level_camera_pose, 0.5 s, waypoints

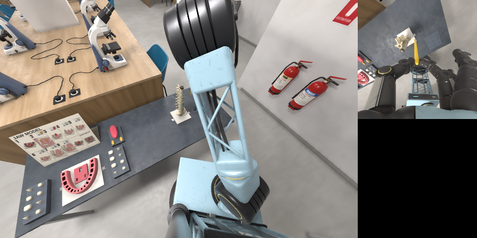R 103 407 725, 5 100 -2, 100 -6 -6, 6, tips 0 -17 175, 30 94 176, 0 12 177, -30 95 176. Camera 998, 0 84 54, 100 0 0
R526602431505600498600494494006t500500500i500500500m500500500r500500500

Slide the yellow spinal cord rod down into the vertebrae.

R516577427506600501595494529000t500512495m500481491
